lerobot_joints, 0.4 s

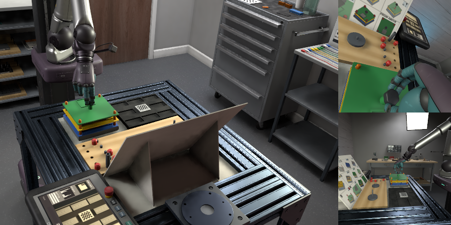R joints -38 15 -45 115 -3 20 23, 518 -43 961, -1 1 -100, 92 -40 -1, 21, tips 15 28 124, 24 65 125, 6 64 126, -10 43 56, -22 42 51. Torso joints 615. Base. Camera 1597 -443 1643, -69 49 -53, 53 84 9
{"j1.pos": -37.7, "j2.pos": 14.6, "j3.pos": -45.1, "j4.pos": 115.2, "j5.pos": -3.5, "j6.pos": 19.6, "j7.pos": 23.2, "grip.pos": 22, "thumb_x.pos": 14.8, "thumb_y.pos": 28.0, "thumb_z.pos": 124.2, "index_x.pos": 24.0, "index_y.pos": 64.7, "index_z.pos": 125.0, "middle_x.pos": 6.2, "middle_y.pos": 63.9, "middle_z.pos": 125.7, "ring_x.pos": -10.5, "ring_y.pos": 43.0, "ring_z.pos": 55.8, "little_x.pos": -21.9, "little_y.pos": 41.7, "little_z.pos": 51.2, "t1.pos": 615.3, "forward.pos": 0.0, "left.pos": 0.0, "turn_left.pos": 0.0}

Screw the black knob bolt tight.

{"j1.pos": -57.9, "j2.pos": 27.8, "j3.pos": -64.8, "j4.pos": 109.9, "j5.pos": -7.0, "j6.pos": 33.6, "j7.pos": 58.3, "grip.pos": 7, "thumb_x.pos": 17.8, "thumb_y.pos": 43.5, "thumb_z.pos": 119.7, "index_x.pos": 22.0, "index_y.pos": 56.7, "index_z.pos": 123.0, "middle_x.pos": 6.2, "middle_y.pos": 54.9, "middle_z.pos": 121.7, "ring_x.pos": -10.7, "ring_y.pos": 43.4, "ring_z.pos": 55.6, "little_x.pos": -21.4, "little_y.pos": 41.5, "little_z.pos": 51.5, "t1.pos": 615.2, "forward.pos": 0.0, "left.pos": 0.0, "turn_left.pos": 0.0}
